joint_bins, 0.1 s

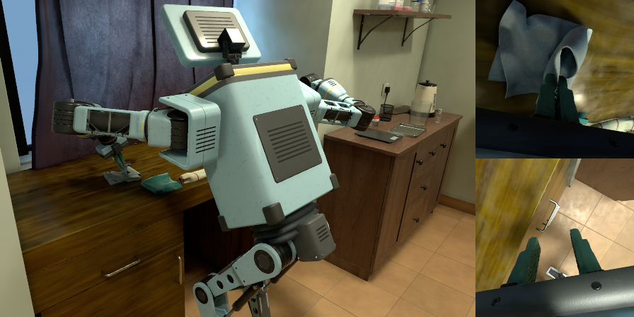R joints 141 125 -93 121 77 -98 43, 242 -632 932, 17 -20 -97, -76 -65 0, 40. L joints 124 41 -111 89 111 -57 39, 564 176 821, 0 -37 -93, 0 -93 37, 3. Torso joints 366. Base. Camera -730 878 1399, 64 -68 -36, -72 -69 4

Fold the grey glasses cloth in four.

128 128 128 128 128 128 128 92 124 132 131 127 132 129 121 9 128 128 128 128
